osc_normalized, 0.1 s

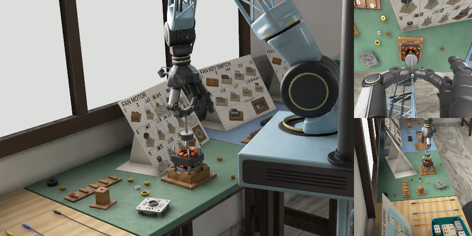R 526 -270 1033, -2 -5 -100, -28 -96 5, 2, tips 0 -15 157, 30 96 176, 0 10 160, -30 95 176. Base. Camera -184 1257 1524, 42 -86 -29, -90 -42 -6

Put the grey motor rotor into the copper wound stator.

[0.004, -0.005, -0.045, 0.000, 0.000, 0.000, 1.00, 0.000, 0.000, 0.000, 0.000, 0.000, 0.000, 0.000, 0.000, 0.000, 0.000, 0.000, 0.000, 0.000, 0.000, 0.000]
